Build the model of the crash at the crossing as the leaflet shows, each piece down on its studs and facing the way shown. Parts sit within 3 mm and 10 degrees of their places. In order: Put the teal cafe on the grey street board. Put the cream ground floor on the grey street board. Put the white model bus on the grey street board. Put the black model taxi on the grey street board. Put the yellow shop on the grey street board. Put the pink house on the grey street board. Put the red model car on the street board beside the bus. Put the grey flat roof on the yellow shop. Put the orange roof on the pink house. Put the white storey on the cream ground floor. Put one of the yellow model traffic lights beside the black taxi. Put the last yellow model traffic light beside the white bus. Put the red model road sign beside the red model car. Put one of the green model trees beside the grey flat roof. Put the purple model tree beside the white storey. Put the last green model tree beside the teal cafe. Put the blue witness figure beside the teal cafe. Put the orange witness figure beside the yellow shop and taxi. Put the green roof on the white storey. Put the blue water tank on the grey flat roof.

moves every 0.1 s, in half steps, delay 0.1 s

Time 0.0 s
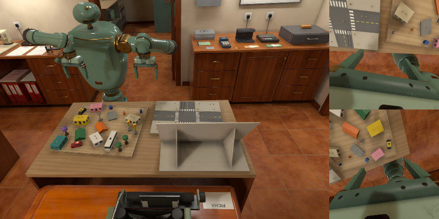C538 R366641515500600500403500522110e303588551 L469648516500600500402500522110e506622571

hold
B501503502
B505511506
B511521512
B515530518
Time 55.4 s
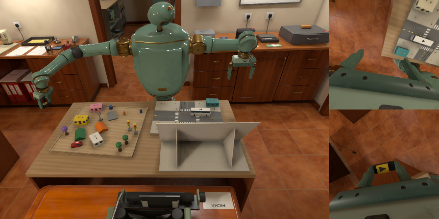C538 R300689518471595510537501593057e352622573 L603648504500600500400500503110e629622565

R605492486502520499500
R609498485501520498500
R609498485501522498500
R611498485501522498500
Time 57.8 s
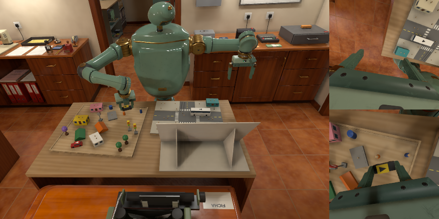C538 R437686495491595530596500528057e382633517 L603648504500600500400500503110e629621565

R610500483500520500500
R612500484499522498500
R610500483499522498500
R610504483499520498500e593526475
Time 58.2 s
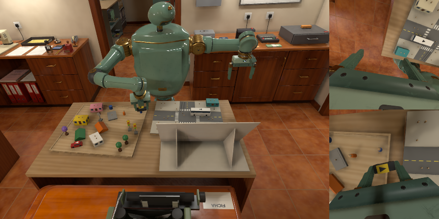C538 R461686491496595531599501513057e399637507 L603648504500600500400500503110e629621565

R608508483499520498500
R605518484498520499500
R597528486498518499500
R567536488499514498500
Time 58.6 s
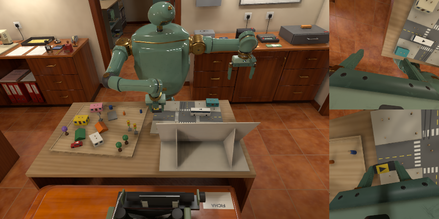C538 R484688487500595531600501498057e420641503 L603648504500600500400500503110e629621565

R537536493499508498500
R516524496
R504512499
hold
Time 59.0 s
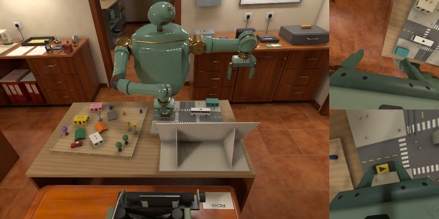C538 R494695486503595531600500491057e429645503 L603648504500600500400500503110e629621565

hold
hold
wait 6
R499506502
R499512502
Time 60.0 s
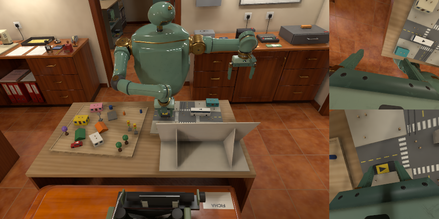C538 R494696486503595530600500491057e429646503 L603648504500600500400500503110e629622565

R500512500
R500508500
R500508500
R499510502
